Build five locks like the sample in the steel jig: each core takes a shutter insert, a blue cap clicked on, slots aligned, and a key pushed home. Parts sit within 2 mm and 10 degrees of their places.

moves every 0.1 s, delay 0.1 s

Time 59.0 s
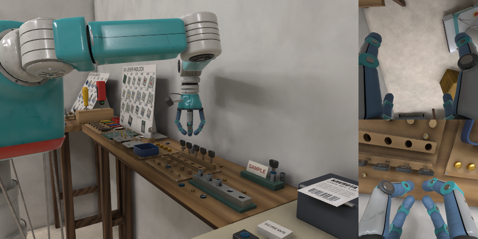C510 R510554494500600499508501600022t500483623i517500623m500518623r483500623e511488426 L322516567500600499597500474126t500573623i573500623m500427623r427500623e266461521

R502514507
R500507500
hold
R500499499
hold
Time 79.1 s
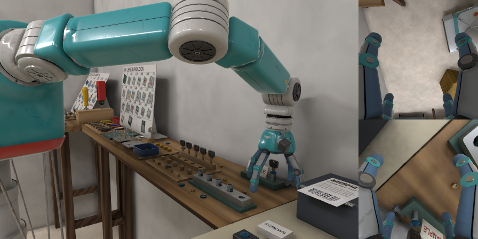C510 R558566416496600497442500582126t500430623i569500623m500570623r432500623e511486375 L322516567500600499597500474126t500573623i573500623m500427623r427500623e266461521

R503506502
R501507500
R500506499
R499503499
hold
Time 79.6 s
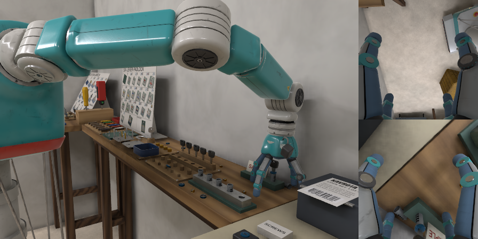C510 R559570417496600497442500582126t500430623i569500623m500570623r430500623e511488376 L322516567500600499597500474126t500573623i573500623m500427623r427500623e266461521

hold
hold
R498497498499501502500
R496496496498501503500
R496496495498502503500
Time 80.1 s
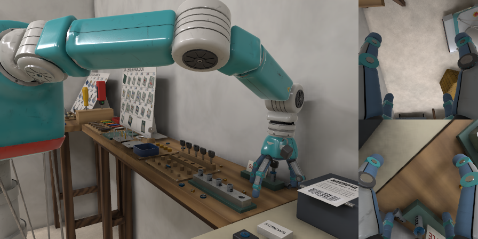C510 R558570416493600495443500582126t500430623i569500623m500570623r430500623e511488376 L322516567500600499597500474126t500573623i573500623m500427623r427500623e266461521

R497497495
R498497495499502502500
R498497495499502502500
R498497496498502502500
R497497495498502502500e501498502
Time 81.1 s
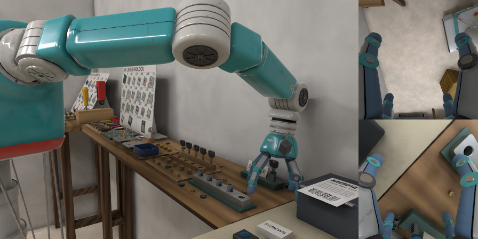C510 R555568412484598490447500585126t500430623i569500623m500570623r430500623e511487377 L322516567500600499597500474126t500573623i573500623m500427623r427500623e266461521

R500493498
R502489501501499499500
R502486506502499497500
R500490511502497496500
R499496513502496496500
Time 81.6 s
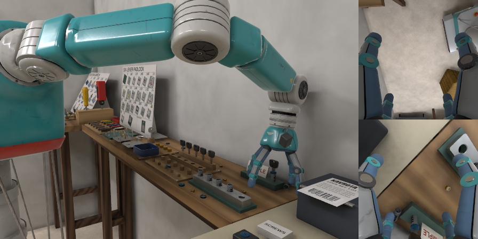C510 R555564414488599492445500583126t500430623i569500623m500570623r430500623e511485376 L322516567500600499597500474126t500573623i573500623m500427623r427500623e266461521

R499498510502497498500
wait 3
R500499499
hold
R500499499
R500499499
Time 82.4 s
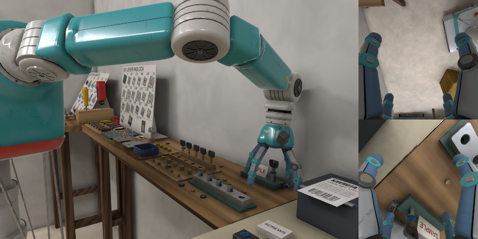C510 R555564417490599493443500582126t500430623i569500623m500570623r430500623e511485376 L322516567500600499597500474126t500573623i573500623m500427623r427500623e266461521

R500499499
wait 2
R500498500501493501500
R501499500503486503500
R503502499504481504500
R504505498504480504500
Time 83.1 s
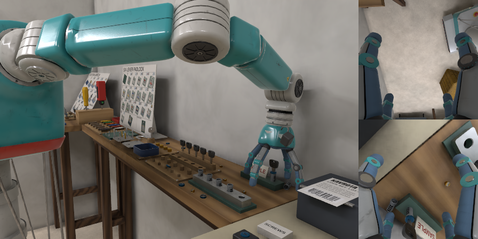C510 R556564417488599494432496573126t500430623i569500623m500570623r430500623e511486376 L322516567500600499597500474126t500573623i573500623m500427623r427500623e266461521

R503508499503486502500
R501509500
R500508499
R500505498
R500502498
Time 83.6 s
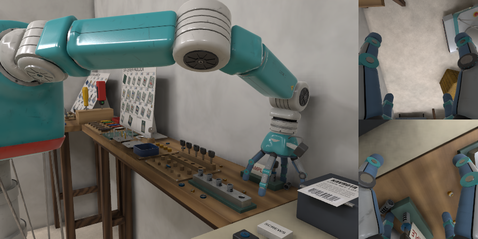C510 R557569416487599496421492561126t500430623i569500623m500570623r430500623e512489378 L322516567500600499597500474126t500573623i573500623m500427623r427500623e266461521

R501500497
R502499496
R503498496
R502498497
hold
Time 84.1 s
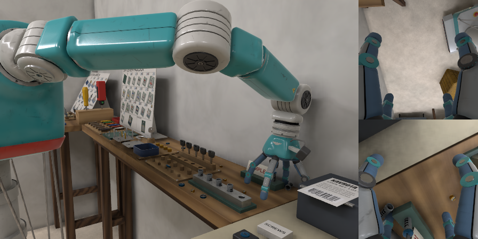C510 R558570415487599496422492561126t500430623i569500623m500570623r430500623e512489377 L322516567500600499597500474126t500573623i573500623m500427623r427500623e266461521

hold
hold
hold
R499498500
hold
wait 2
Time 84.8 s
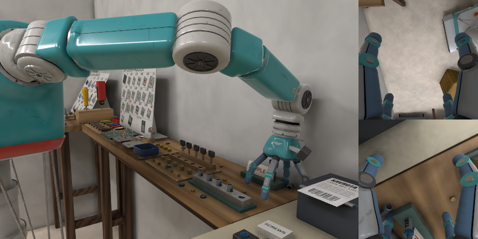C510 R558570415487599496422492561126t500430623i569500623m500570623r430500623e512489377 L322516567500600499597500474126t500573623i573500623m500427623r427500623e266461521

R499495501500501500500
R498491501499503500500
R497489501499507499500
R496489500498511497500
R496492499498514496500
R496496498498515496500
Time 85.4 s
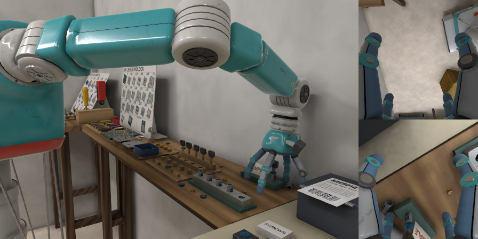C510 R557566415489599495430496571126t500430623i569500623m500570623r430500623e511486375 L322516567500600499597500474126t500573623i573500623m500427623r427500623e266461521

R497499498499514497500
R498500498500510497500
R498500499500505498500
hold
hold
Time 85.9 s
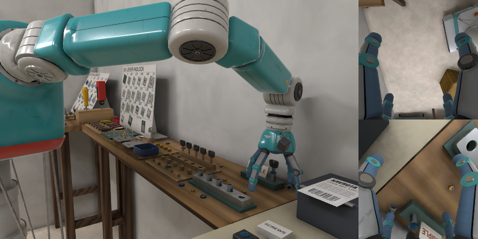C510 R555566415493600495444500583126t500430623i569500623m500570623r430500623e510485373 L322516567500600499597500474126t500573623i573500623m500427623r427500623e266461521

hold
R500499500499500501500
R500500500498500502500
hold
R500501500
R499500498
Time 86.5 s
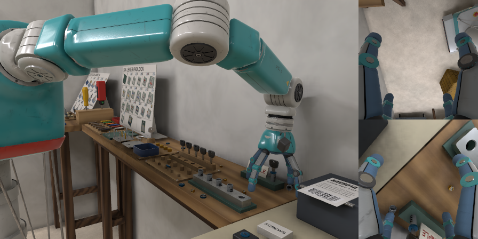C510 R556567415491599493444500583126t500430623i569500623m500570623r430500623e511486375 L322516567500600499597500474126t500573623i573500623m500427623r427500623e266461521

R497499497
R496499495
R496499494
R496499493r502500501
R496499493
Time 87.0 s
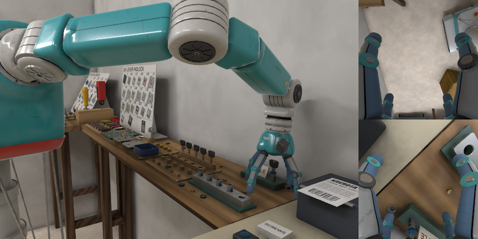C510 R554567413491599493444500583126t500430623i569500623m500570623r429500622e510485372 L322516567500600499597500474126t500573623i573500623m500427623r427500623e266461521

R497499496r503500501
Rr503500501
hold
hold
hold
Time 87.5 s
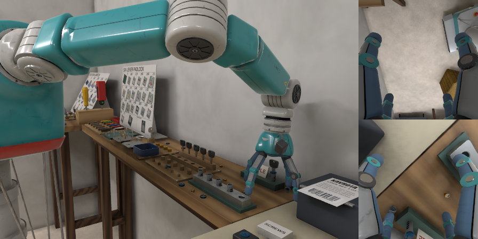C510 R553567411491599494444500583126t500430623i569500623m500570623r429500623e509484371 L322516567500600499597500474126t500573623i573500623m500427623r427500623e266461521

R498499497
R497499494r504500502
R496499492
R495499493
R496499495r505500502
